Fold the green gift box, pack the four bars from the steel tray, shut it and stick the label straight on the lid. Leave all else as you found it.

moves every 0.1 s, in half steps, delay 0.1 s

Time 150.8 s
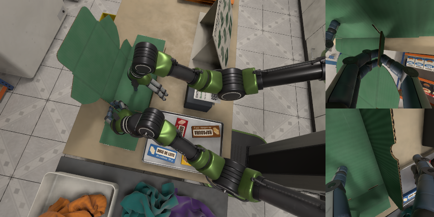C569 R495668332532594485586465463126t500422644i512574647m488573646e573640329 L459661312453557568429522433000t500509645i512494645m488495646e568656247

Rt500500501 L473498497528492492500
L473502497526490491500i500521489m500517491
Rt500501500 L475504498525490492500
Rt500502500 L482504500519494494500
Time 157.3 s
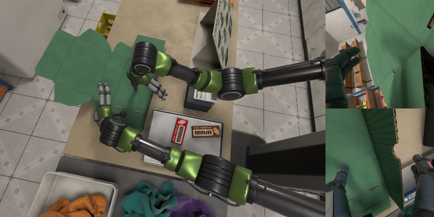C569 R495668333532594485586465463126t500425645i512574647m488573646e573640329 L444665328469519593465589471083t500550646i512451647m488451647e547631249

L514492498494514518500
L514494498494516521500
L514492498494518524500
L516492497493518525500
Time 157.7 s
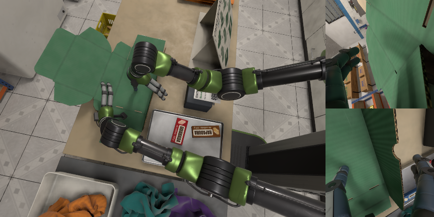C569 R494668333532594485586465463126t500425645i512574647m488573646e573640329 L446664328475519595454584471083t500551646i512451647m488451647e548634248

L516494497491520526500t500499500
Rt500510504 L514496498491520526500t500499499
L513496497491520526500t500498499
L513496494491520526500
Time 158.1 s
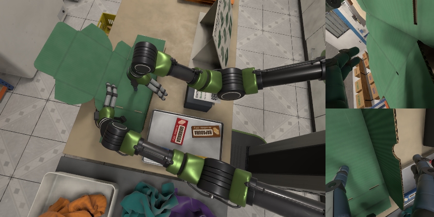C569 R494668333532594485586465463126t500425645i512574647m488573646e573640329 L449663327483520597438574474084t500552646i512451647m488451647e550636246

L515498493492522528500
L516500494491522529500
L515502495489522530500
L513502494489522530500t500497501
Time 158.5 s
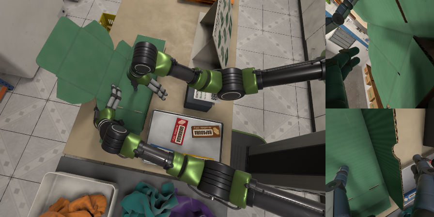C569 R495668333532594485586465463126t500425645i512574647m488573646e573640329 L452663326493523597423561480084t500551645i512451647m488451647e550638245

L513502494489522530500
L513500491489522530500
L513500491489522530500
L512500490492522531500t500497500
